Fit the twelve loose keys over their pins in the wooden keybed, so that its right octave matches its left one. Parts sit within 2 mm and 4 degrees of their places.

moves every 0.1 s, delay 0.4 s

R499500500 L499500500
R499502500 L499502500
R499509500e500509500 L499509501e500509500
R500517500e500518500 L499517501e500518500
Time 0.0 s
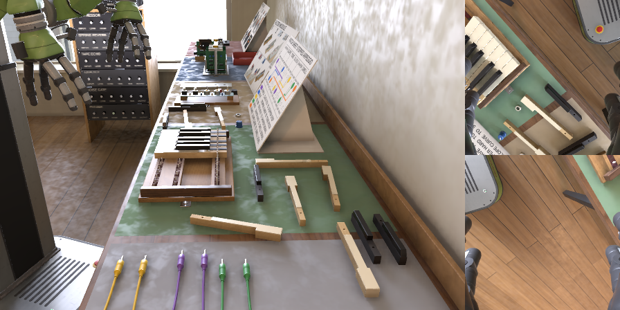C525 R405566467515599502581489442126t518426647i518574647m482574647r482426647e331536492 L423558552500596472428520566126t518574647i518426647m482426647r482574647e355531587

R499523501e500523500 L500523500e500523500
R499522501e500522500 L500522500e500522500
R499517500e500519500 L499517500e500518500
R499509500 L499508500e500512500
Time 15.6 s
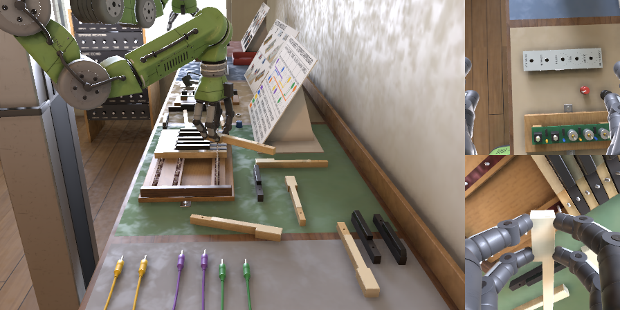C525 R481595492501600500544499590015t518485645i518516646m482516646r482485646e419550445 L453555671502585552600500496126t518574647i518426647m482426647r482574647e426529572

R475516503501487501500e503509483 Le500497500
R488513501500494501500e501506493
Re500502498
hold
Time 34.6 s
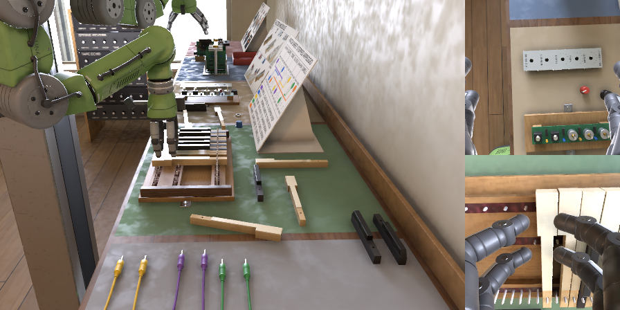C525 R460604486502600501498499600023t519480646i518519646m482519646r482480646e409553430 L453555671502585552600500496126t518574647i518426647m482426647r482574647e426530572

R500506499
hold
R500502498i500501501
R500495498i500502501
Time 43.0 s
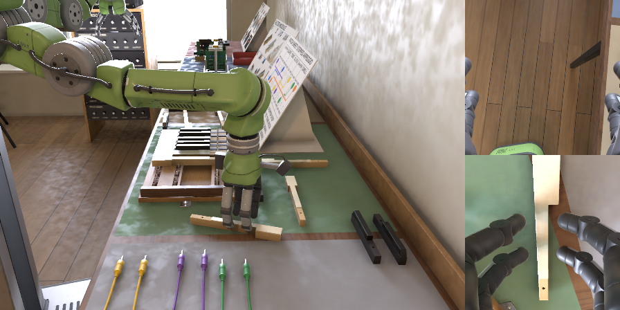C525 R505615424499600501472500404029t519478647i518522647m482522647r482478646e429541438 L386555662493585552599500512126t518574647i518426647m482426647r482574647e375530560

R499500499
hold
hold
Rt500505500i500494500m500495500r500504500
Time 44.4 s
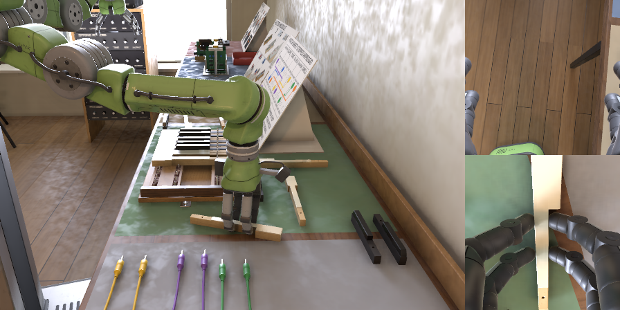C525 R505617424499600501472500404009t519487647i518512648m482512647r482485646e429542438 L386555662493585552599500512126t518574647i518426647m482426647r482574647e375530560

R500472499t500533481i500456469m500456468r500541471
R499474499
R499486500t500531481m500458469
R499497500
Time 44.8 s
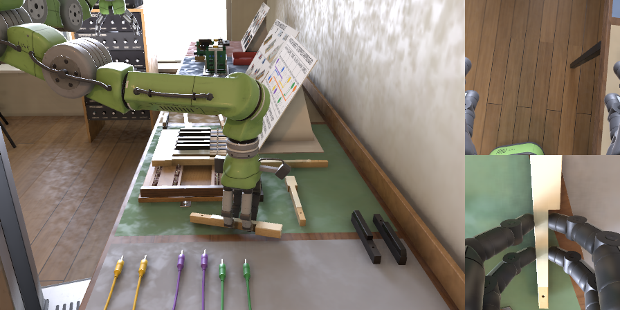C525 R505613424499600501472500404006t519488646i518511646m482510647r482488646e428541438 L386555662493585552599500512126t518574647i518426647m482426647r482574647e375530560

hold
hold
R500484502500503500500
R500470506500508500500
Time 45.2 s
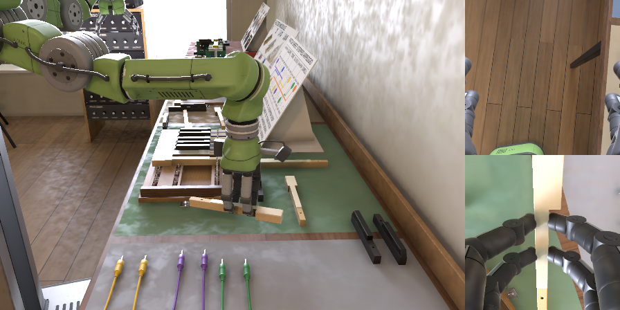C525 R504607424499600501472500404005t519489646i518511646m482510646r482488646e428538439 L386555662493585552599500512126t518574647i518426647m482426647r482574647e374530560

R502469515500518500500
R503479524500528500500
R504490529500533500500
R503497530500534500500
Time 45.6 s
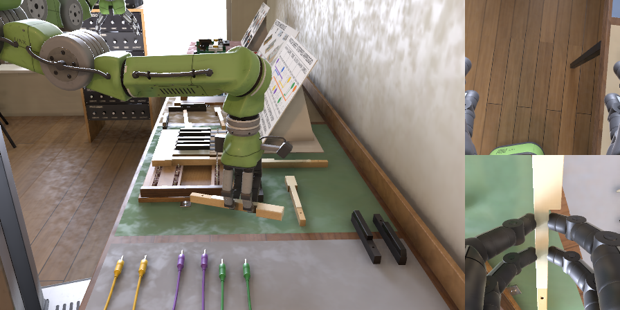C525 R505601425499600501467500406005t519489646i518511646m482510646r482488646e428536439 L386555661493585552599500512126t518574647i518426647m482426647r482574647e375530560

R501500530500534500500
R499499530500534500500
R496499530500533500500
R493499530500534500500
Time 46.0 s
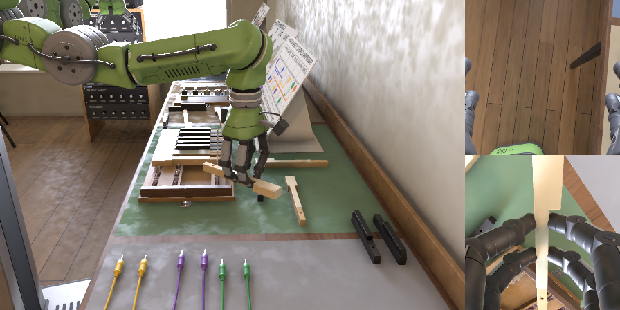C525 R506596436500600500430500429005t519489646i518511646m482510646r482488646e429537442 L386555662493585552599500512126t518574647i518426647m482426647r482574647e375530560

R490500529500534500500
R489500529501534500500
R487500528501534500500
R484500527500534500500
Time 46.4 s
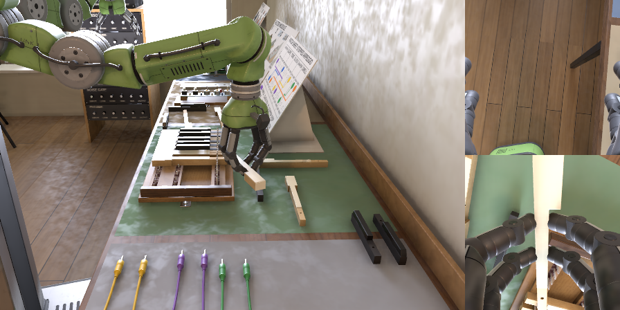C525 R505595449500600499405500470005t519489646i518511646m482510646r482488646e428539446 L386555662493585552599500512126t518574647i518426647m482426647r482574647e374530560

R482500525500534500500
R480499524500534500500
R477500522500534501500
R475500521500534501500
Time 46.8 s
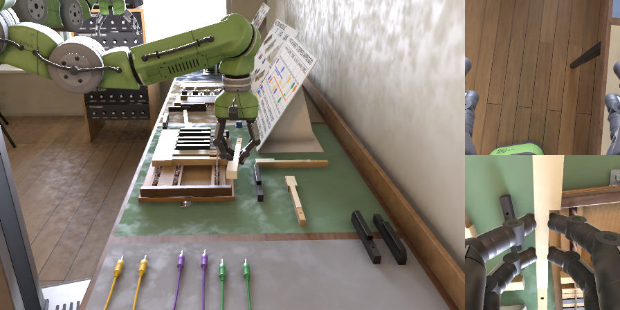C525 R499596461500600499402500519005t519489646i518511646m482510646r482488646e424543449 L386555662493585552599500512126t518574647i518426647m482426647r482574647e374530560

R472501520501534501500
R471500518501534500500
R470500516500534500500
R469500514500534501500
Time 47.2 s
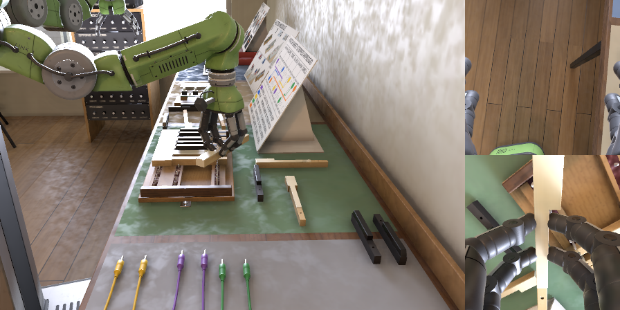C525 R490596471500600499422501563005t519489646i518511646m482510646r482488646e418546450 L386555662493585552599500512126t518574647i518426647m482426647r482574647e374530560

R468501512500534501500
R469505510501532501500
R478514506501523501500
R488521503501513501500
